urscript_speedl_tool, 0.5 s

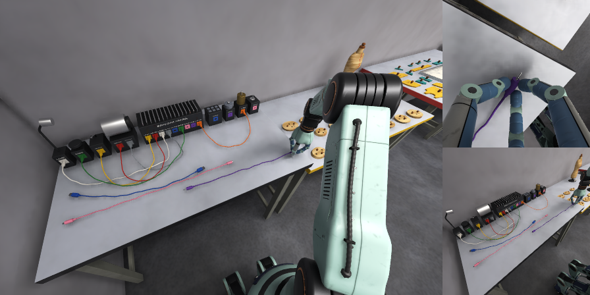R 369 651 558, 0 100 0, 36 0 -93, 12, tips 0 -18 148, 10 6 147, -10 6 148. Base. Camera 681, 0 75 67, 100 0 0

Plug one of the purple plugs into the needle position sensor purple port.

speedl(in_tool([-0.002, -0.008, -0.005, 0.00, 0.00, -0.13]), a=5)
rq_move(255)
set_thumb([0.000, 0.000, 0.000])
set_index([0.000, 0.000, 0.000])
set_middle([0.000, 0.000, 0.000])
set_base([0.000, 0.000, 0.000])
